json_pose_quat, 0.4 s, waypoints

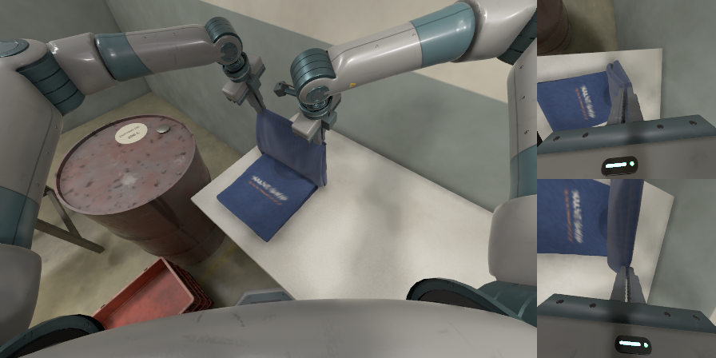R 553 -196 1135, 31 -31 -90, 62 -66 43, 5. L 715 -32 1134, 30 -31 -90, 66 -61 43, 6. Base. Head -5 55. Camera 129 -7 1560, 57 -5 -82, -9 -100 0
{"right": {"position": [0.553, -0.196, 1.135], "rotation": [0.204, 0.906, 0.360, 0.089], "gripper": 0.005}, "left": {"position": [0.715, -0.032, 1.134], "rotation": [0.208, 0.895, 0.387, 0.080], "gripper": 0.006}, "base": [0.000, 0.000, 0.000], "head": [-0.089, 0.960]}

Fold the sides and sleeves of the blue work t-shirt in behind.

{"right": {"position": [0.584, -0.222, 1.173], "rotation": [0.189, 0.916, 0.339, 0.096], "gripper": 0.000}, "left": {"position": [0.740, -0.063, 1.173], "rotation": [0.200, 0.888, 0.410, 0.064], "gripper": 0.005}, "head": [-0.091, 0.959]}
